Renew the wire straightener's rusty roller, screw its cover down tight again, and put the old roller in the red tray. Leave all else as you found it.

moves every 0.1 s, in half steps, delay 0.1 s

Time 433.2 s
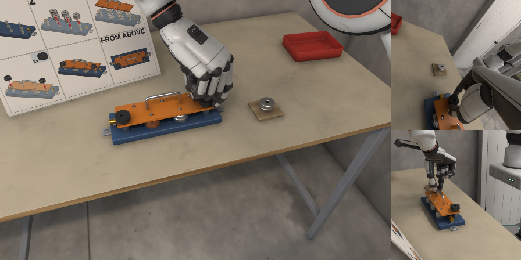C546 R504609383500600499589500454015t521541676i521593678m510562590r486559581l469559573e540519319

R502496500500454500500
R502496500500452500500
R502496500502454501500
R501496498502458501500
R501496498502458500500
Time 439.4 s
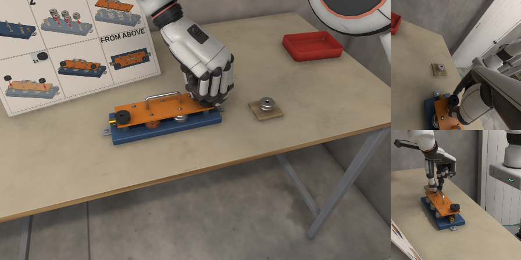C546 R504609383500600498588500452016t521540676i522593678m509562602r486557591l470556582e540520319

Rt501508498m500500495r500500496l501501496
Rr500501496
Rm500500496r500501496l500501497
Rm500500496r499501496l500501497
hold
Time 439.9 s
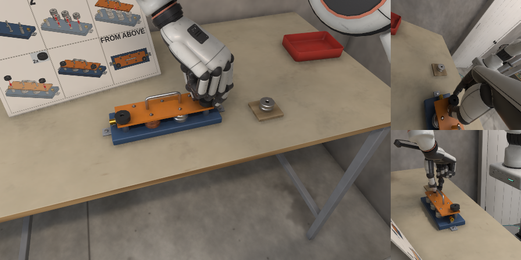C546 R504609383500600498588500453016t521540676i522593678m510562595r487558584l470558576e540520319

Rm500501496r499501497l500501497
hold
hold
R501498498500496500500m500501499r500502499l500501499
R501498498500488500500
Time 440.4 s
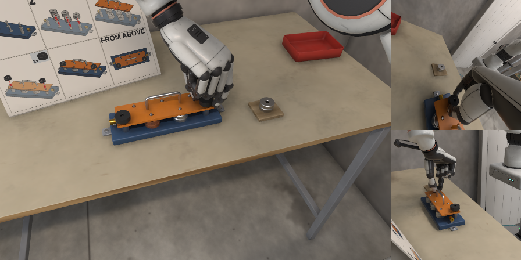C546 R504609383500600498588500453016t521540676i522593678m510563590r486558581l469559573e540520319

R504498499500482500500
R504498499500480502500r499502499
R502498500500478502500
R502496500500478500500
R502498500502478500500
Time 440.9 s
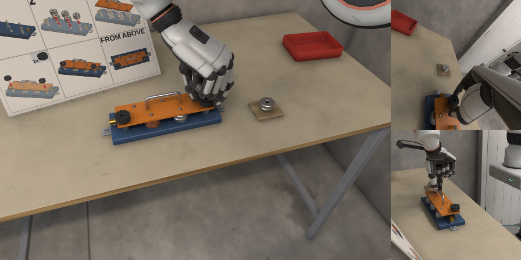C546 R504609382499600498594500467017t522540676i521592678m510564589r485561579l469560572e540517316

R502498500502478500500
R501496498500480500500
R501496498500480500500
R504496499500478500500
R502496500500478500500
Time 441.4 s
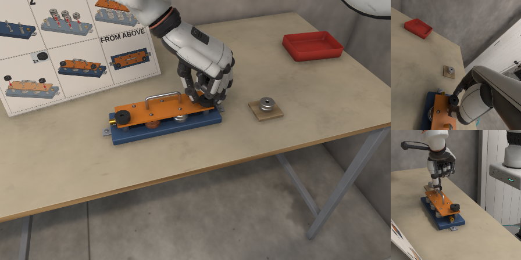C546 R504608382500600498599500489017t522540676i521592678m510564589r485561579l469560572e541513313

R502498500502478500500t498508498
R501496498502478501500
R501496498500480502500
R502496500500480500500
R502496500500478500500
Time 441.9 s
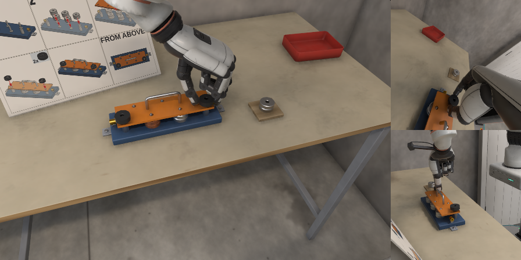C546 R504608382500600498600500509017t522540676i521592678m510564589r485561579l469560572e542508309

R503498497500478500500
R503496497502480501500
R502496500502478501500
R502496500500478500500
R503496497500478500500
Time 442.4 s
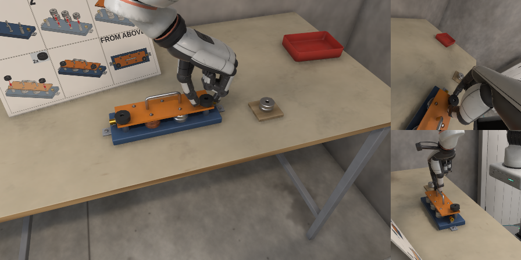C546 R504608382500600498595500530017t522540676i521592678m510564589r485561579l469560572e544504305

R503496497500480500500
R501496498500480500500
R502498500500482500500t499509498i502489497
hold
hold
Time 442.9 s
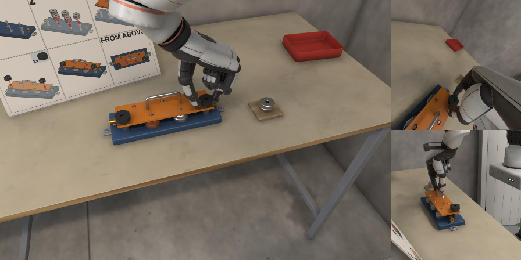C546 R504608382501600498589500546016t521540676i522592678m510564589r485561579l469560572e547500301

R501496498500498502500
R501496498500486502500
R502496500500472500500
R504496499502464500500
R504496499502460501500
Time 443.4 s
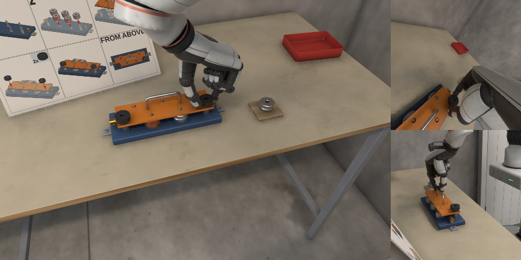C546 R504608382501600498581500558016t521540676i522592678m510564589r485561579l469560572e549498299

R503496497500460502500
R502496500500462500500
R502496500500464500500
R503496497500462502500
R503496497500464502500
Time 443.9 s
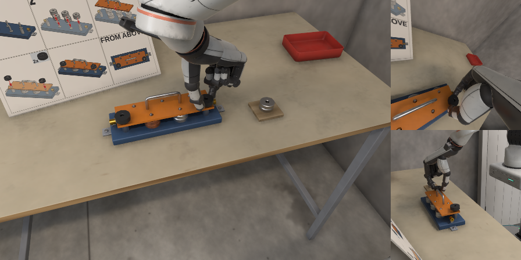C546 R504608382502600498555500584016t521540676i522592678m510564589r485561579l469560572e556492294

R503494497500464502500
R504494499500464502500
R504496499500464502500
R503496497502464501500
R504494499500464502500
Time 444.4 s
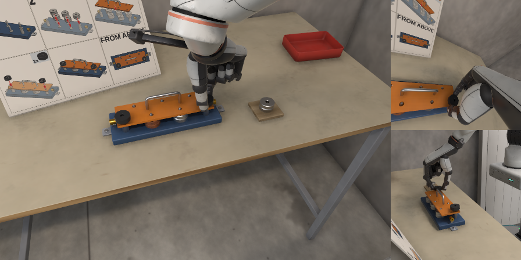C546 R504608381502600499523501597016t521540676i522592678m510564589r485561579l469560572e563488289

R504494499500466502500
R504494499500466502500
R504496499500478502500
hold
hold
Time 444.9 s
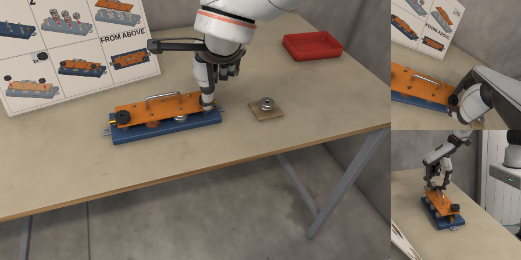C546 R505608381502600499497501600016t522540676i522592678m510564589r485561579l469560572e568486287

R502498500500500500500
hold
R502496500
R504494499
hold
R502498500
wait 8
Rt501510498i501490498
hold
hold
hold
hold
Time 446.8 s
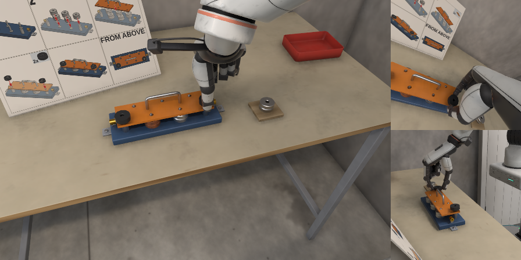C546 R504608381502600499496501600018t522539677i521592678m510564589r485561579l469560572e568486287

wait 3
Rt500505499i500495499
Rt500499500i500499500
Ri500501500
Rt500499500i500502500
Rt500498500i500502500
Rt500497500i500503500
Rt500495500i500505500m500499506r500498505l501498504
Rt500497500m499498510l500498504
Rm499498511r500497509l501497508
Rm499500508r500499506l501499504
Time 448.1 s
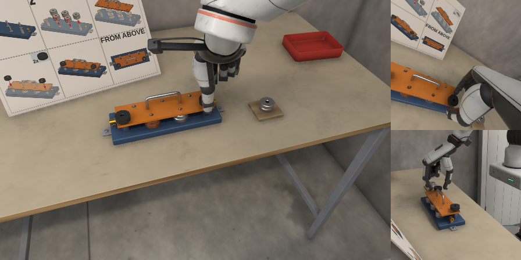C546 R505608381502600499496501600025t522534677i522599678m509562597r485559584l469558576e568486287

Rm500501506r500500505
Rm500500503r500500503l500500502
Rm500500503r500500503
Rr500500503l500500502
Rr500499502l501500502
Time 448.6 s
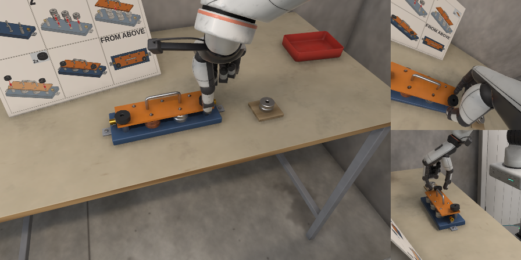C546 R505608381502600499496501600026t522534677i522600678m509561605r486558592l469557581e568486287

Rr500499502l501500502
R502498500500508500500
R502498500500522500500l501499501
R501498498500532500500l501499501
R502498500500536500500
R502500500500536500500l500500501
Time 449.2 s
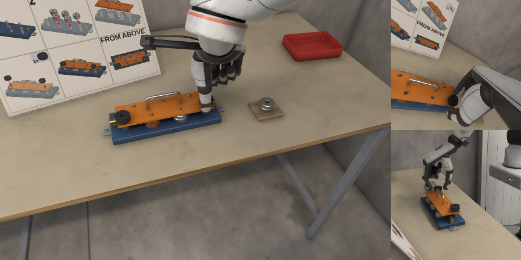C546 R504608381501600499511501599026t522534677i522600678m509561605r486557594l470556584e566486288

R500500500500536498500
R502500500500536498500
R501498498500536498500
R501498498500536498500
R500500500500536500500
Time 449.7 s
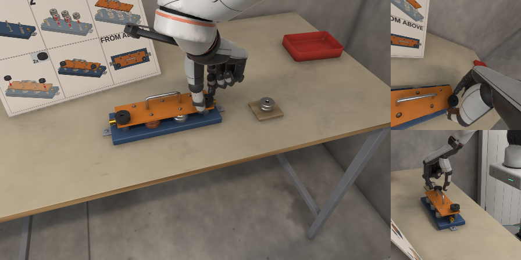C546 R504608382501600499544501590026t522534677i522600678m509561605r486557594l469556585e559490291

R502500500500536500500
R502498500500536498500
R502498500500536498500
R502500500500538500500
R504500499498538500500
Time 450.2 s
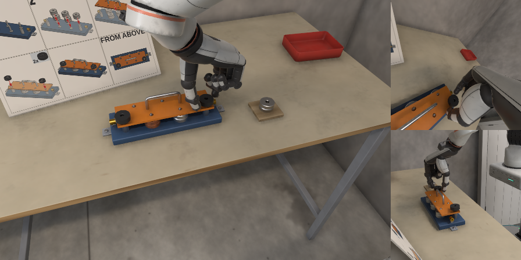C546 R504608382501600499572500569026t522534677i522600678m509561605r486557594l469556585e552495296

R504498499498526499500
R502498501500512498500
R502498500500502500500
hold
hold
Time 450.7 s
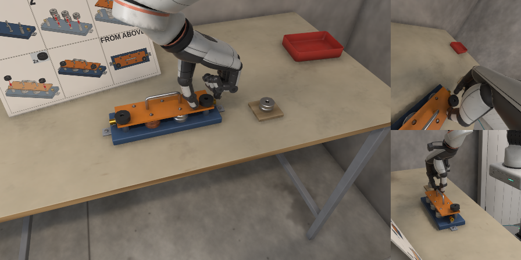C546 R504608382501600498585500553026t522534677i522600678m509561605r486557594l469556585e548499300

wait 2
Rt500503500i500495499
Rt500505500i500493499
hold
Rt500504500
Rt500504500i500497500
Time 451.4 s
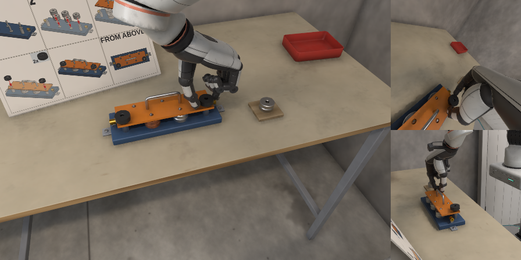C546 R504608382501600498584500554019t522538677i522594678m509561605r486557594l469556585e549498300

hold
Rt500501500i499500500
R504498499t500504499i500497499m500500498r500500498l501500499
Rt500508498i501493498m500499495r500500496l501500496
Rt500509498i501492498r500500496
Rt501510498i501491498m500500495r500500496l501501496
Rm500500495r500500496l501501496
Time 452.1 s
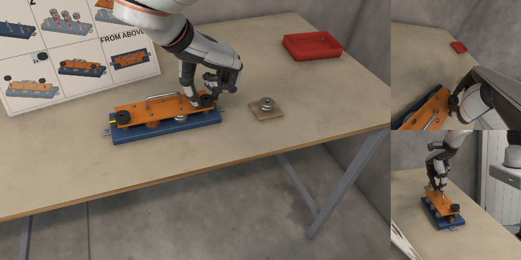C546 R504608382501600498584500554015t522540677i522592677m509561601r486557590l470556581e549498300

Rr500501496
Rm500500496r500501496l500501497
Rm500500496r500501496l500501497
hold
Rm500501496r500501496l500501497
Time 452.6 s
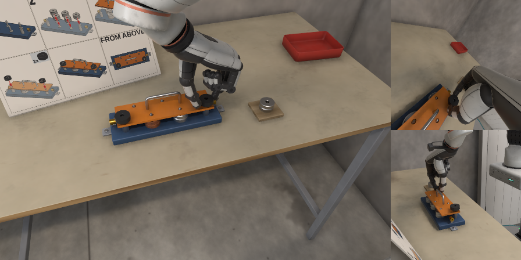C546 R504608382501600498584500554015t522540677i522592677m509561594r486557584l470558576e549498300

hold
hold
R502498500500490500500m500502498r499502498l500501499
R502498500500474500500
R504496499500466500500
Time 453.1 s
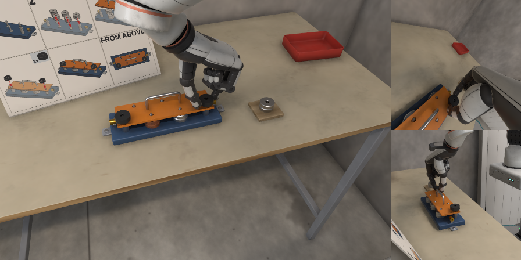C546 R504608382501600498581500558016t522540677i522592677m509563589r486559580l469559573e549498299

R504498499500462502500
R502496500500462502500
R501496498502462501500
R501496498502462501500t499510497r500502499
R503496497500464502500
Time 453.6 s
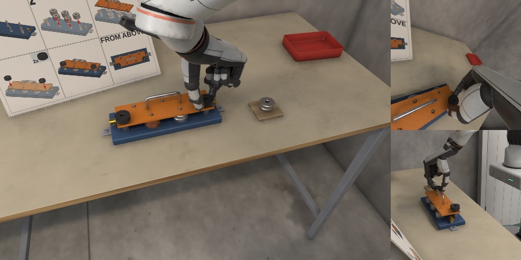C546 R504608382501600498556500583016t523541677i522592678m509564589r485560580l469560572e555492294

R504496499500464502500
R502496500500464500500
R504496499500464500500
R504496499500464502500t498509498
R504496499501466504500
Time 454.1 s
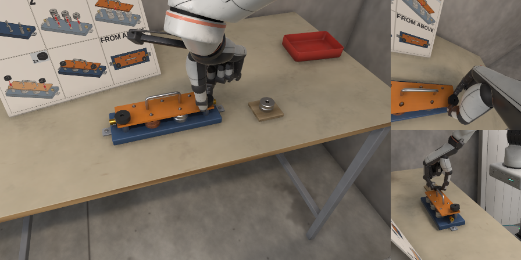C546 R504608381502600499524501597016t523541676i522592678m509564589r486561579l469560572e562488290

R504496499500464502500
R504496499500464502500
R504496499500476502500
R504496499
hold
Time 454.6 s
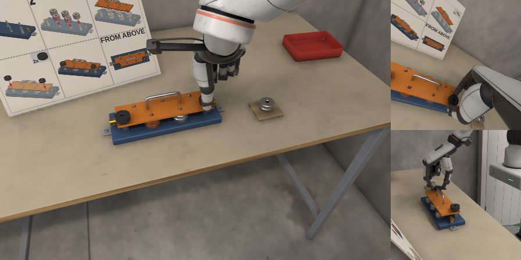C546 R504608381502600499496501600016t522541676i522592678m509564589r486561579l469560572e568486287

hold
R502498500500500500500
hold
R504496499
R504494499
R502498500
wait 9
Rt500509498i501492498
hold
hold
hold
hold
hold
hold
Rt500507499i501494499
Rt500502500i500498500
Rt500499500i500501500
Rt500499500i500501500
Rt500498500i500502500
Rt500498500i500503500
Rt500496500i500503500
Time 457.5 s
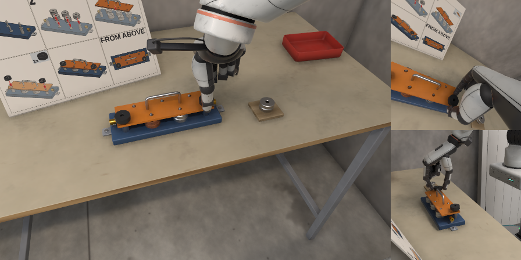C546 R504608381502600499496501600019t522538677i522594678m509564589r486561579l469560572e568486287

Rm500499504r500499502l500499502
Ri500502500m500498509r501495505l501497507
Rt500499500m500497511r500499507l501498505
Rm500499509r500499505l501498507
Ri500501500m499500507r499502506l501499506
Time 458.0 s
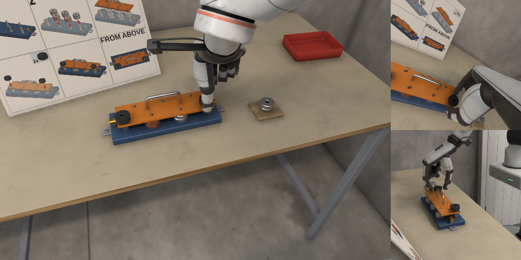C546 R504608381502600499496501600024t522535677i522598678m509561599r486558585l469557578e568486287

Rm500500503l501498504
Rt499500500m500501503r500500503l500500502
Rm500501502r500499502l500500502
Rr500499502
R502498500500504500500r500499502l501500501
R502498500500516500500r500499502
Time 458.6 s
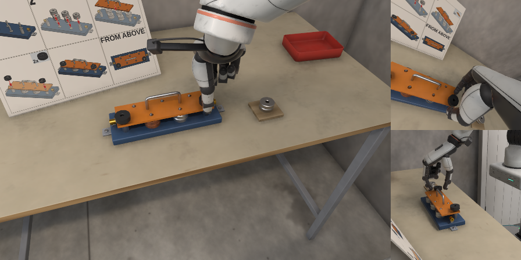C546 R504608381502600499496501600025t521534677i522599678m509562605r486558592l469556585e568486287

R501498498500530500500
R501498498500536500500
R502500500500536500500
R502500500500536498500
R502500500500536498500
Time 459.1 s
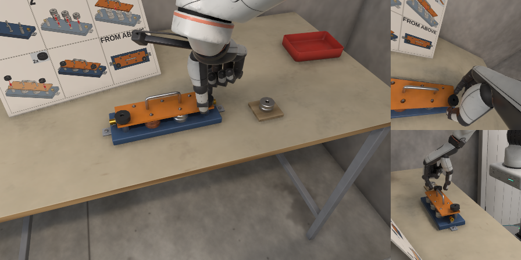C546 R504608381501600499525501597025t521534677i522599678m509562605r486557593l470556585e564487289

R500498500500536500500
R502498500500536500500
R502498500500536498500
R502500500500536498500
R502500500500536498500
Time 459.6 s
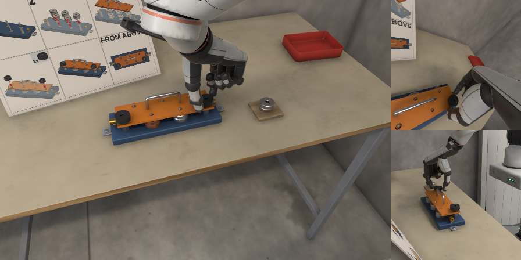C546 R504608382501600499556500583025t521534677i522599678m509562605r486557593l470556585e557491293

R502498500500538500500
R502498500500538500500
R504500499498536499500
R504500499498538499500
R504500499500540500500
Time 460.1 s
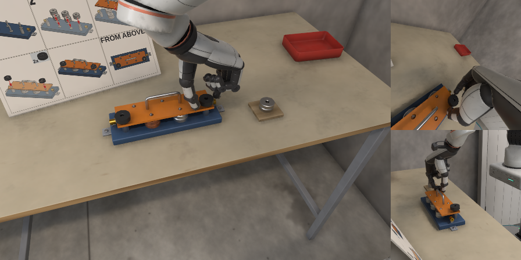C546 R504608382501600498582500557025t521534677i522599678m509562605r486557593l470556585e550497298

R502498500500540500500
R502498500498538500500
R502498500498538500500
R504500499500538498500
R504500501500542498500
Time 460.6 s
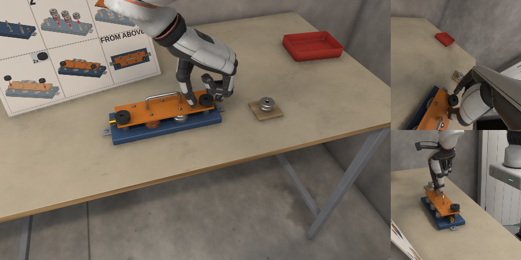C546 R504608382500600498597500523025t521534677i522599678m509562605r486557593l470556585e545504305

R504500501500542500500
R502498501498542500500
R502498500498542500500
R504500501500544500500
R504500499500548500500
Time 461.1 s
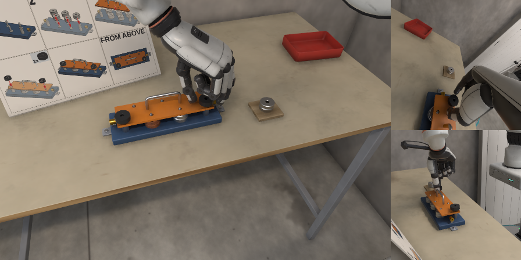C546 R504608382500600498599500487025t521534677i522599678m509562605r486557593l470556585e541513313

R504498499498548500500
R504500501499536502500
R502500500
R502498500500504500500
R502498500500500500500
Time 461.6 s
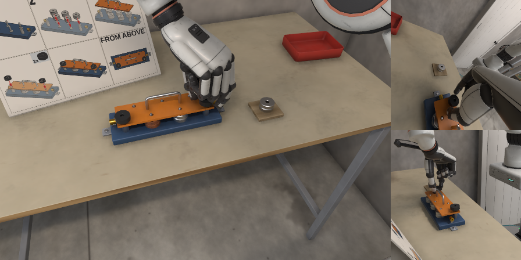C546 R504608382499600498588500453025t521534677i522599678m509562605r486557593l470556585e540519319

R504498499
hold
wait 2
Rt500503500i499498500
Rt500506500i499496500
Ri500495500
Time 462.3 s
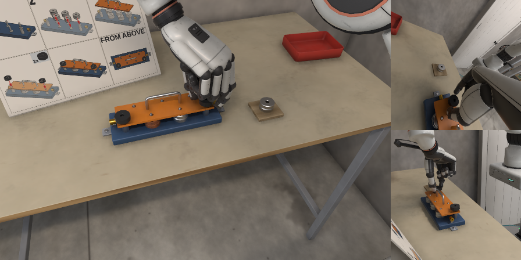C546 R504608383499600498589500453024t521535677i522599678m509562605r486557593l470556585e540519319

Rt500505500i500495500
Rt500499500i500495500
Ri500495500
Ri500494500
Rt500504499i500498499
Rt501508498i501495498m500500498r500500499l500500498
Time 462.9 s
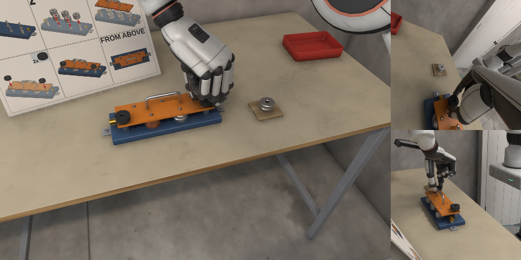C546 R505608382499600498589500453018t521537677i522592679m509562605r486557593l470556585e540519319

Rt501511498i501491497m500499495r500500496l501500496
Rt501511498i501490498m500500495
Rm500500495r500500496l501501496
Rm500500495r500500496l501501496
Rr500501496
Rm500500496r500501496l500501497
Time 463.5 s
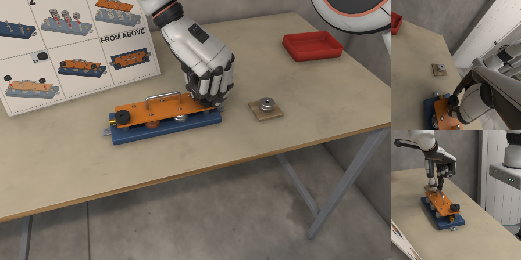C546 R504608382499600498589500454016t521540677i522591678m509562597r486557587l470557578e540519319

Rm500500496r500501496l500501497
hold
Rm500500496r499501496l500501497
hold
Rm500501497r499502498l500501498
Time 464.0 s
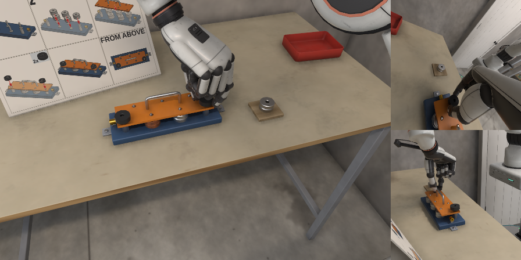C546 R504608382499600498589500454016t521540677i522591678m509562591r486559581l469558574e540519319

hold
Rm500502499r500502499
hold
R502498500500496500500
R502498500500480500500
R502498500500462500500
R503498497500452502500
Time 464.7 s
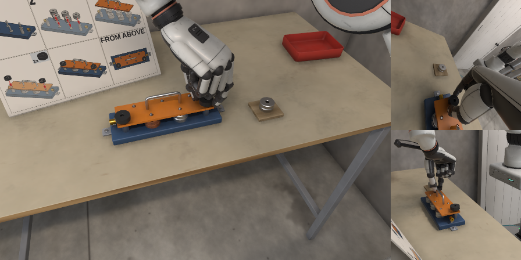C546 R504608383499600498590500456016t521540677i521591678m510564589r486561580l469559573e540518318

R501498498500458502500
R502498500502480500500
R502498500
R502498500500500500500
hold
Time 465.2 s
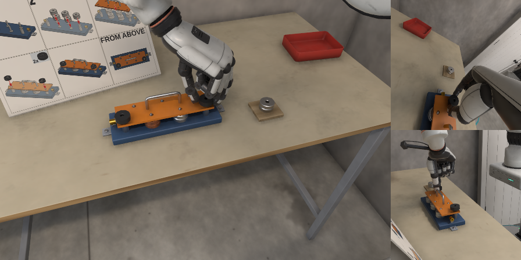C546 R504608382500600498599500485016t522540677i521591678m510564589r486561580l469559573e541513313

hold
hold
hold
Rt499510497
R504496499
hold
R504494499
R502498500
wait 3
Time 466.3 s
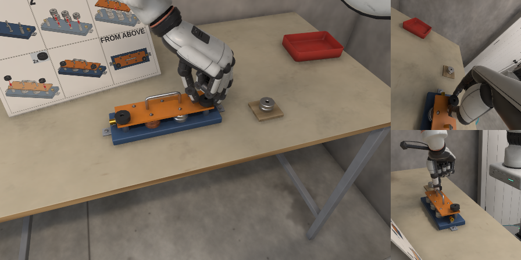C546 R504608382500600498599500485016t522540676i521591678m510564589r486561580l469559573e541513313

hold
hold
Rt499510498
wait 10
Rt500506499i501495499
Rt500501500i500499500
Rt500499500i500501500
Rt500498500i500501500
Rt500498500i500502500
Rt500498500i500503500
Rt500496500i500506500m500500503r500498503l500499502
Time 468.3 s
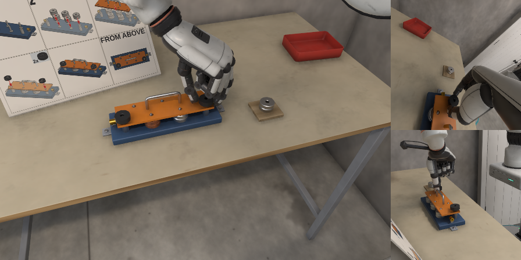C546 R504608382500600498599500485020t522538677i521593678m510564589r486561580l469559573e541513313

Rt500497500m500498509r500499505l500499505
Rm499499508r500499505l501496506
Rm499500509r500498509l501498507
Rm500500503r500498507l500500504
Rm500500503r500499507l500501504
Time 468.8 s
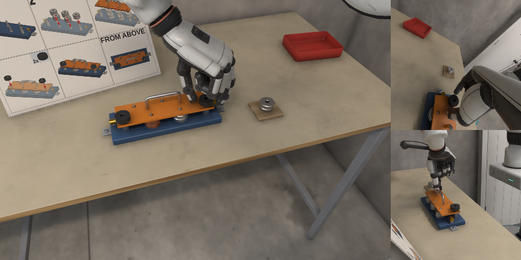C546 R504608382499600498599500485026t521534677i521600679m509563598r486558587l469556579e541513313

Rm500500503r500500503
Rr500500502l501499503
Rm500500503l501499501
Rm500500503l501499501
Rt500505500i500493500
hold
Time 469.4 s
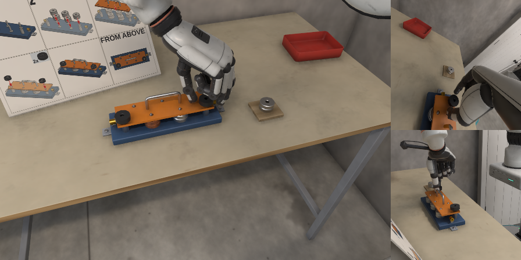C546 R504608382499600498599500485026t521534677i521600679m509562604r486557594l470556584e541513313

Rt500505500i500493499m500500501
Rt500504500i500493499
Rt500499500i500494500
Rt500502499i500497499
Rt500506498i501494498m500500497r500500497l500501498
Rt501511498i502490497m500499495r500500496l501501496
